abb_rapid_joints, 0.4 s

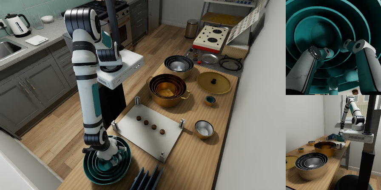R joints 50 39 107 8 37 -137, 392 -365 73, 2 10 -99, 16 98 10, 28, tips 0 -12 146, 28 -8 146, 16 22 108, -16 22 108, -29 -8 146. Torso joints 763. Base. Camera 706 -472 835, -43 52 -74, 79 61 -3
MoveAbsJ [50.0,39.1,107.5,7.6,37.5,-137.1], vmax, fine, tool0;
g_MoveTo 28.3;
Set_thumb [0.0,-12.4,146.0];
Set_index [27.9,-8.2,146.4];
Set_middle [15.9,22.0,108.0];
Set_ring [-15.6,21.9,108.4];
Set_little [-29.4,-8.1,146.5];
Set_torso [762.9];
Set_base [0.0,0.0,0.0];

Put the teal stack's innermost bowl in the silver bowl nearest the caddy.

MoveAbsJ [49.6,34.2,108.6,7.1,41.3,-136.0], vmax, fine, tool0;
g_MoveTo 13.2;
Set_thumb [0.0,1.5,137.0];
Set_index [25.7,-17.4,146.3];
Set_middle [15.9,21.9,108.5];
Set_ring [-16.4,21.7,108.3];
Set_little [-27.0,-17.4,146.3];
Set_base [-0.1,0.0,0.0];
